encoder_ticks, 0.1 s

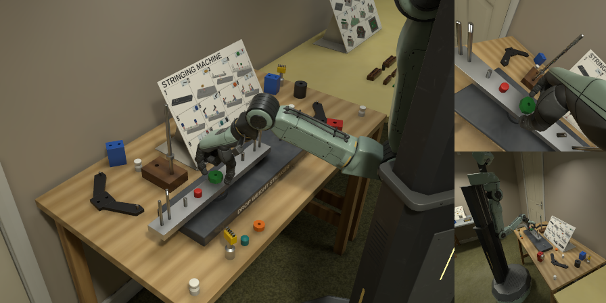R joints -57 -12 122 -10 -75 15, 316 335 108, 0 -1 -100, 75 66 0, 34, tips 20 20 149, 20 94 150, 8 53 90, -13 48 80. Torso joints 704. Base. Camera -610 602 895, 77 -25 -59, -30 -95 1
1398,1915,3442,1933,1190,2224,34,20,20,149,20,94,150,8,53,90,-13,48,80,704,0,0,2048

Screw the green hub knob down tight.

1464,1918,3439,2071,1205,2008,32,20,20,148,20,90,150,8,53,89,-13,48,80,704,0,0,2048
